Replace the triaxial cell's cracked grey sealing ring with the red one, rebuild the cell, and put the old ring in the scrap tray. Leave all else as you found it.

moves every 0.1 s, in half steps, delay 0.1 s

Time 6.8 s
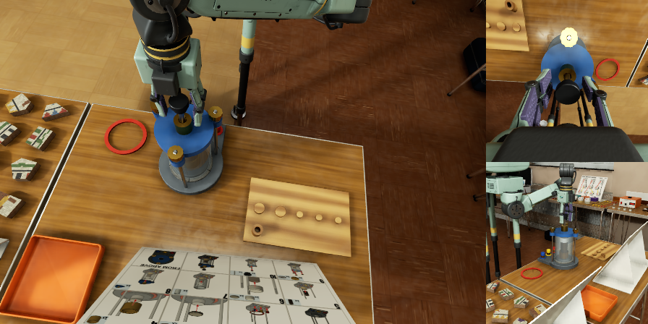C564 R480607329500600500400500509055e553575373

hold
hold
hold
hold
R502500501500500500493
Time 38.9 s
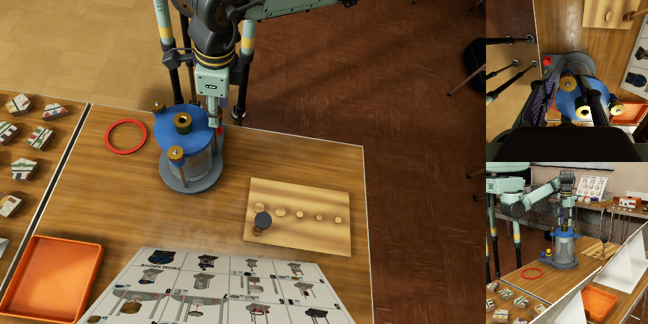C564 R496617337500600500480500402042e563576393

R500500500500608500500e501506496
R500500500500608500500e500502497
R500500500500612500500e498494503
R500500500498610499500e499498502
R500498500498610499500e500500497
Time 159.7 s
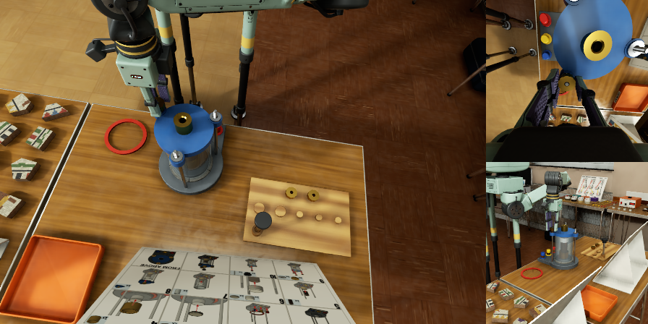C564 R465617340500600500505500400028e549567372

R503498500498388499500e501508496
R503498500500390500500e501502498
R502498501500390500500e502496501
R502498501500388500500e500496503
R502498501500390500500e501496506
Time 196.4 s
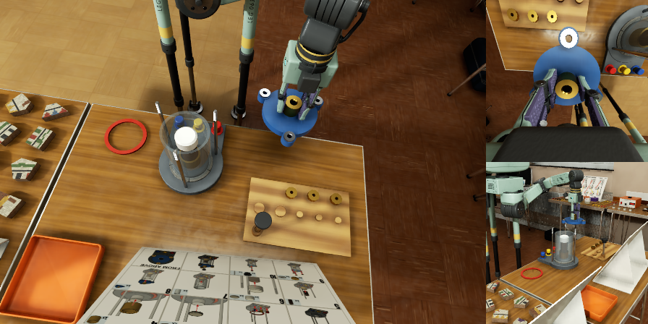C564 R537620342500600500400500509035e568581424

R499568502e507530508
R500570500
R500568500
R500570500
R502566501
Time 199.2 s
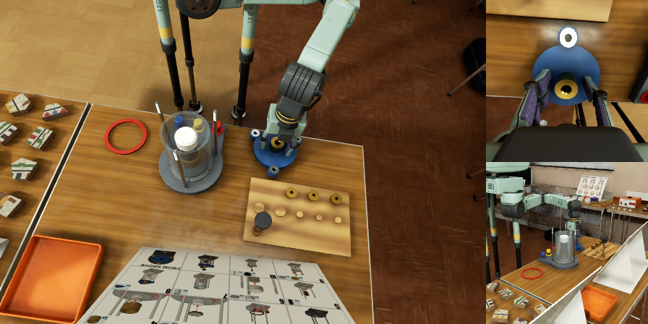C564 R537662343500600500400500509057e571602426

R500476500500502500505
R501462498
R501452498500504500500
R498436499
R494424498500504500509
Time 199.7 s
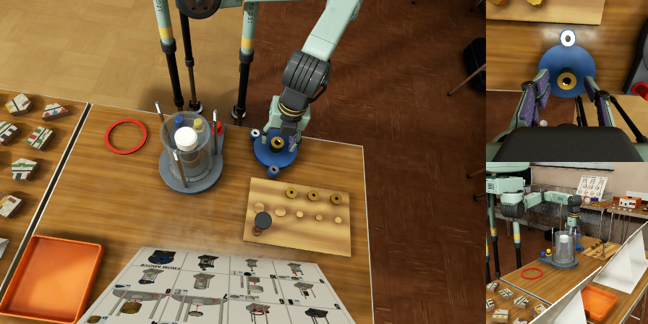C564 R537653342500600500401500511061e571598426

R490418497
R487412497500502500514
R484410498502502501500
R483410499502504501514
R478420498
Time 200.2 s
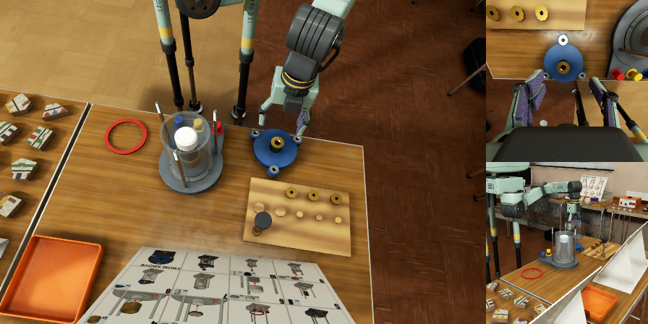C564 R534633342500600499401500513079e570587424

R472426496500502500512
R458440492500502500500e488454470
R443452488500504500508
R430470482
R421484481500502500508
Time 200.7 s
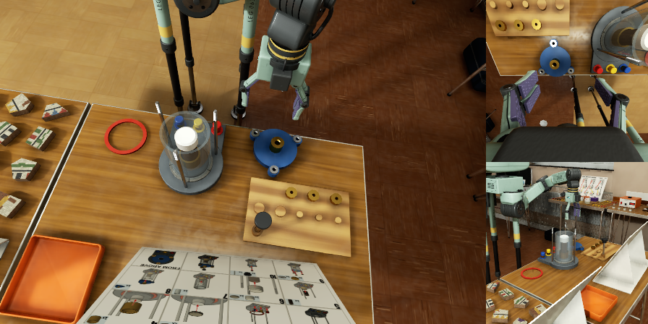C564 R523614340501600499401501516099e567576417

R417490480502502501500e482468442
R415490478502504501508
R415490478
R414490480499502502508e479496420
R415488478499502502500
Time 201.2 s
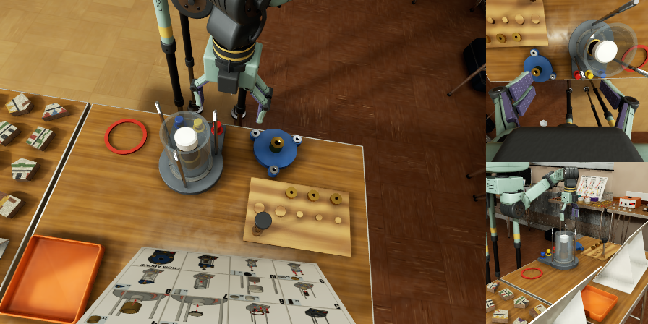C564 R501611335501600500402501518111e562568401

R418488478499504502506
R430492482
R443498488500502500500
R462506490500504500500e485504465
R477514494e495520471
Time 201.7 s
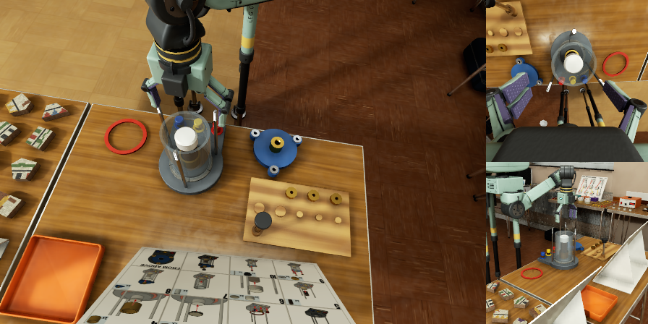C564 R483610330501600500402501520119e554564384

R485520496499502502500e503530474
R490522497499502502500
R492526497e504524485
R497530498
R498532499
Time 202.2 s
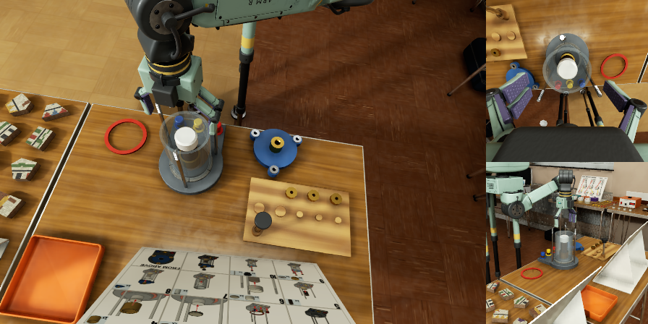C564 R479615329500600500402501522119e554570378

R500532500
R500530500
R500524500
R500514500
hold
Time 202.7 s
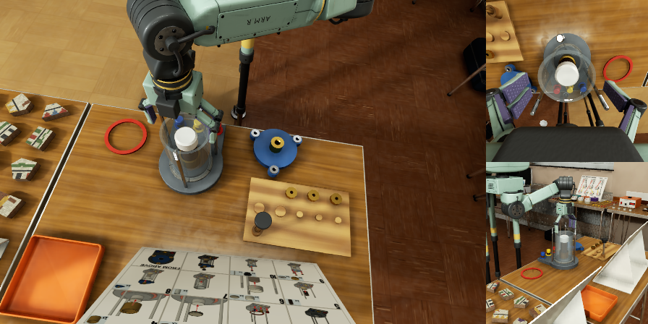C564 R479623329500600500402500522119e555574377

R500500500
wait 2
R500508500
R500516500
R502526501
R502532501
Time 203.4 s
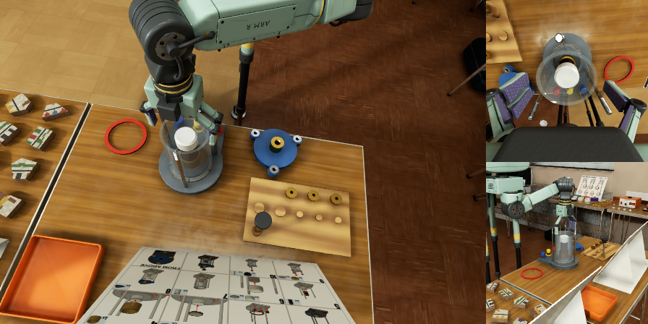C564 R479625329500600500402500522119e555575376

R502534501
R502532501
R502528501
R502522501
R500512500
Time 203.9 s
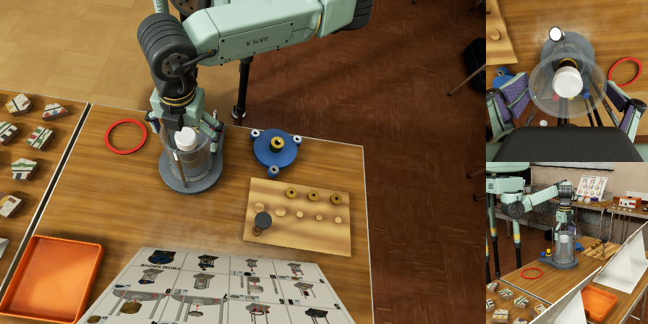C564 R480633329500600500402500522119e557579376

hold
hold
R500500500500500500483
hold
hold
hold
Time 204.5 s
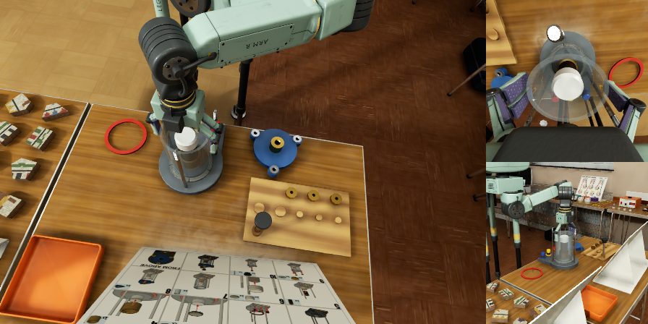C564 R480634329500600500402500522116e557579376

hold
hold
hold
R500500500500500500493
R500500500500500500504
hold
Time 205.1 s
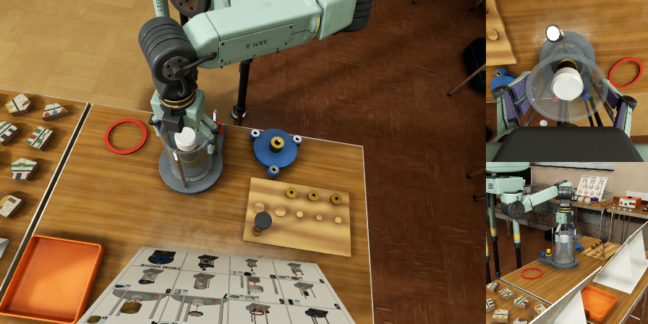C564 R480634329500600500402500522107e557579376

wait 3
R502496501
R502492501
R500488500
R500486500
hold
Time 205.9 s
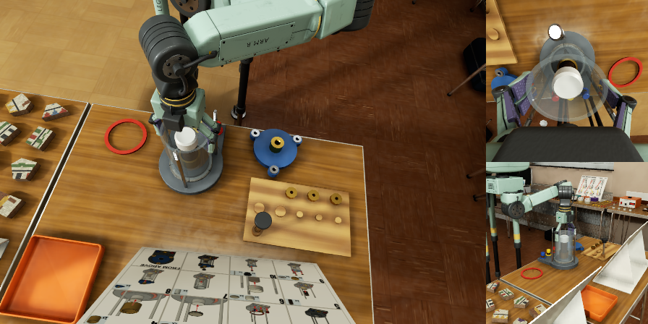C564 R480633330500600500402500522107e557579376

R500494500
hold
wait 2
R500488500
R498476499
R498464499e493478502
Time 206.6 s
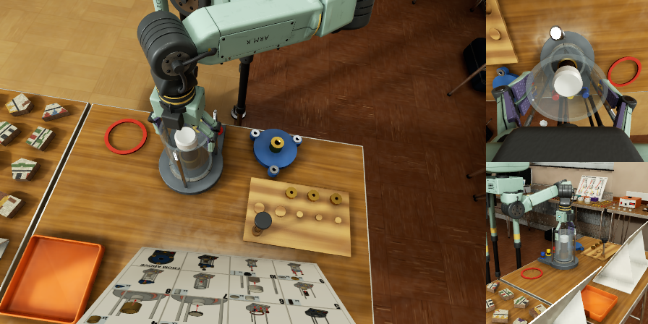C564 R480632330500600500402500522107e557578376

R497456500
R499446502
R499438502
R502432501
R502430501
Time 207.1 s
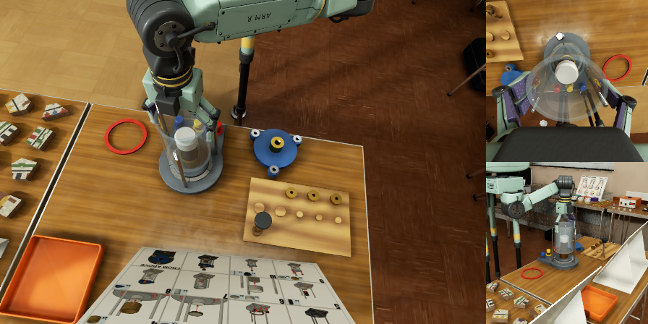C564 R479620330500600500402500522107e555573377

R502428501e487466507
R500428500
R500428500
R500428500
R501430498
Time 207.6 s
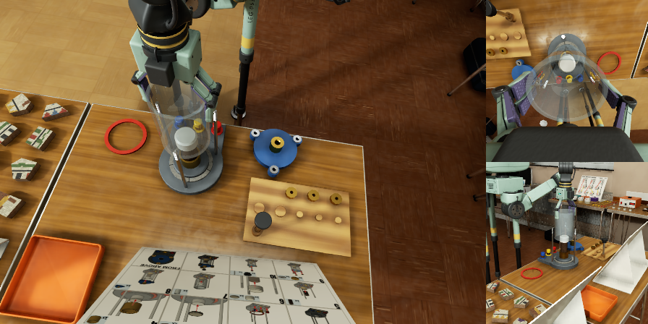C564 R480601330500600500402500522107e552565378

R501434498e480468502
R498444499
R497452500
R499462502
R499474502
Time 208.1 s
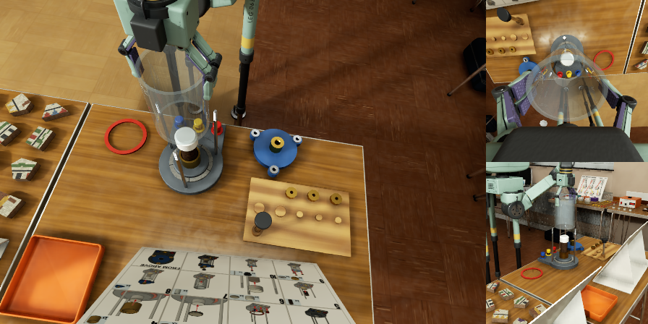C564 R479586329500600500402500522107e548558379

R498486499
hold
R500498500
hold
R503498500
R508498496500496500500
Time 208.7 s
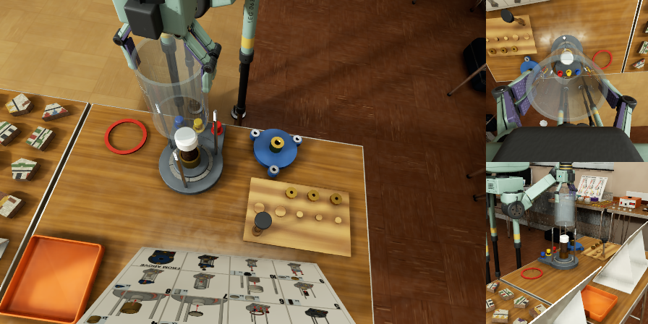C564 R479582330500600500402500522107e546557378

R518498494500492500500
R530498488500490500500
R541500484500490500500e512504517
R552500480500488500500
R561500474500488500500
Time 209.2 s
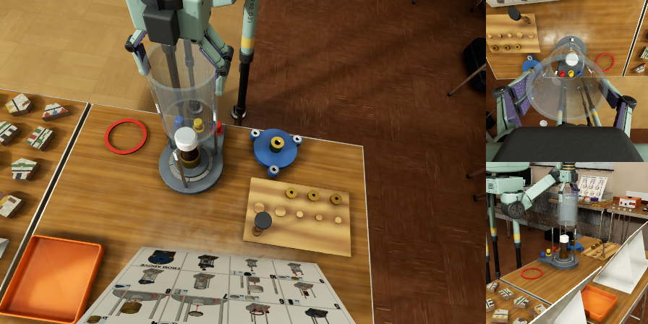C564 R485583327500600500401500516107e548558380

R570498469500488500500
R576500468500490500500e517512514
R578502473498490499500
R576504478498490499500
R576514488501490498500
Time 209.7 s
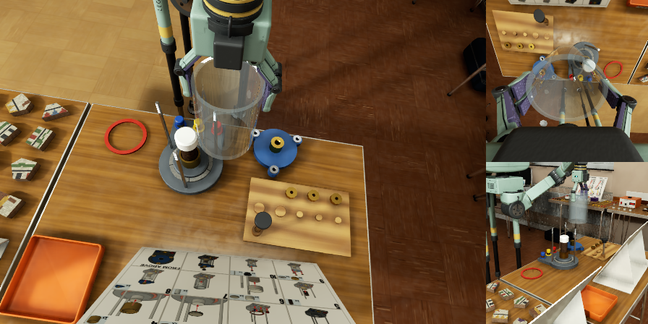C564 R503583320500600500400500506107e553562384

R572522496501490498500
R574530503498488499500e525522536
R573534507500488500500
R574536510500490500500
R573538512500490500500e525526540
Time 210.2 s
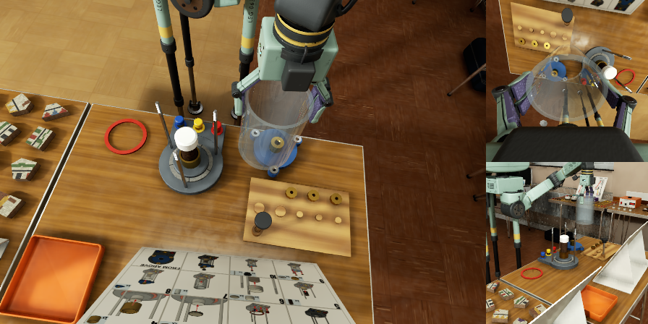C564 R523590319500600500400500496107e559568392

R571540510500488500500e516504551
R573538512500488500500e511498550
R574536513501490498500
R570534515500490500500
R569536519500488500500
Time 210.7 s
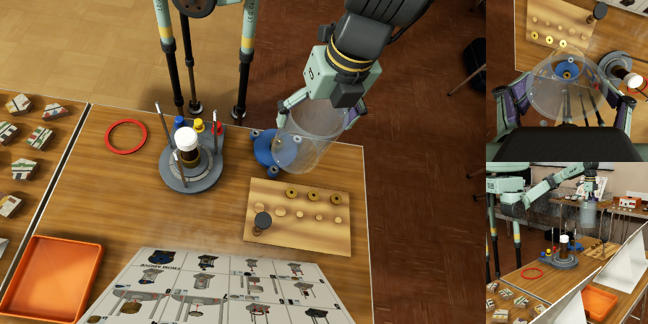C564 R542601321500600500401500487107e564572403

R564536525498490499500
R564538528500490497500
R568540533500490500500e506506551
R568540533502488501500e498490554
R565536534500488500500
